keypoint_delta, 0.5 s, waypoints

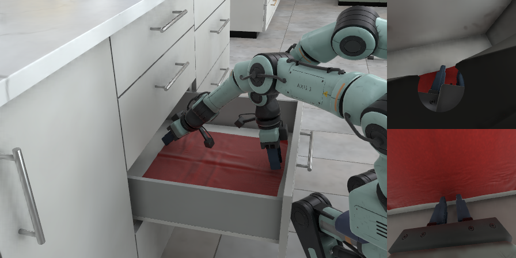R 219 678 1023, 20 98 -6, 28 0 96, 25. L -96 681 1186, -52 70 48, 67 -1 74, 30. Camera 1075, -1 48 88, 100 3 0

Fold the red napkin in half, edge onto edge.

R498483499501499500501499500 L509485488473505471494505467
